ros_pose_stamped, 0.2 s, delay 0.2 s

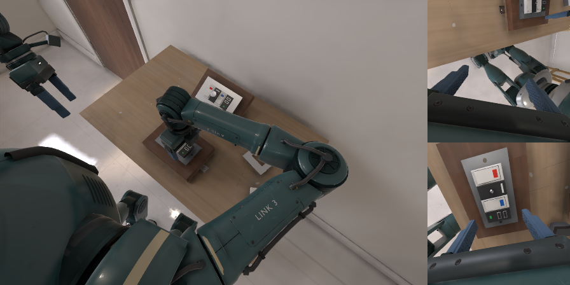R 349 -93 85, 0 -1 -100, 97 -25 0, 86. L 290 230 189, -15 -48 -87, -57 -68 47, 110. Base. Camera 139 -267 647, 41 16 -90, 40 -92 2
right_pose: {position: {x: 0.3494, y: -0.0933, z: 0.0852}, orientation: {x: 0.792, y: 0.611, z: 0.000, w: 0.003}}
right_gripper: {position: 0.0861}
left_pose: {position: {x: 0.2899, y: 0.2296, z: 0.1890}, orientation: {x: 0.915, y: -0.310, z: 0.008, w: 0.257}}
left_gripper: {position: 0.1100}
base: {forward: 0.0000, left: 0.0000, turn_left: 0.000}

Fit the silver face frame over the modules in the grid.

right_pose: {position: {x: 0.3493, y: -0.0934, z: 0.0911}, orientation: {x: 0.792, y: 0.611, z: -0.002, w: 0.003}}
right_gripper: {position: 0.1056}
left_pose: {position: {x: 0.2899, y: 0.2293, z: 0.1889}, orientation: {x: 0.915, y: -0.310, z: 0.008, w: 0.257}}
base: {forward: -0.0001, left: 0.0001, turn_left: 0.000}
